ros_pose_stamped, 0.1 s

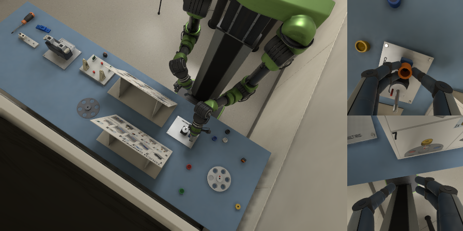R 286 -101 91, 0 0 -100, -9 -100 0, 41, tips 0 -29 146, 12 29 146, -12 29 146. L 474 95 60, -2 3 -100, 97 24 -1, 18, tips 0 20 145, 12 -16 146, -12 -14 146. Base. Camera 904 68 1328, -34 -10 -93, -53 84 11
right_pose: {position: {x: 0.2861, y: -0.1015, z: 0.0914}, orientation: {x: 0.999, y: -0.043, z: 0.001, w: 0.000}}
right_gripper: {position: 0.0408}
right_thumb: {thumb_x: 0.0000, thumb_y: -0.0293, thumb_z: 0.1456}
right_index: {index_x: 0.0115, index_y: 0.0286, index_z: 0.1463}
right_middle: {middle_x: -0.0115, middle_y: 0.0286, middle_z: 0.1463}
left_pose: {position: {x: 0.4740, y: 0.0954, z: 0.0596}, orientation: {x: -0.618, y: -0.786, z: -0.007, w: 0.016}}
left_gripper: {position: 0.0178}
left_thumb: {thumb_x: 0.0000, thumb_y: 0.0198, thumb_z: 0.1451}
left_index: {index_x: 0.0115, index_y: -0.0159, index_z: 0.1461}
left_middle: {middle_x: -0.0115, middle_y: -0.0144, middle_z: 0.1455}
base: {forward: 0.0000, left: 0.0000, turn_left: 0.000}

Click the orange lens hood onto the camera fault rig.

right_pose: {position: {x: 0.2863, y: -0.1016, z: 0.0912}, orientation: {x: 0.999, y: -0.043, z: 0.001, w: 0.001}}
right_gripper: {position: 0.0409}
right_thumb: {thumb_x: 0.0000, thumb_y: -0.0299, thumb_z: 0.1451}
right_index: {index_x: 0.0115, index_y: 0.0280, index_z: 0.1465}
right_middle: {middle_x: -0.0115, middle_y: 0.0280, middle_z: 0.1465}
left_pose: {position: {x: 0.4741, y: 0.0953, z: 0.0603}, orientation: {x: -0.618, y: -0.786, z: -0.007, w: 0.016}}
left_gripper: {position: 0.0023}
left_thumb: {thumb_x: 0.0000, thumb_y: 0.0135, thumb_z: 0.1430}
left_index: {index_x: 0.0115, index_y: -0.0099, index_z: 0.1441}
left_middle: {middle_x: -0.0115, middle_y: -0.0102, middle_z: 0.1444}
base: {forward: 0.0000, left: 0.0001, turn_left: 0.000}
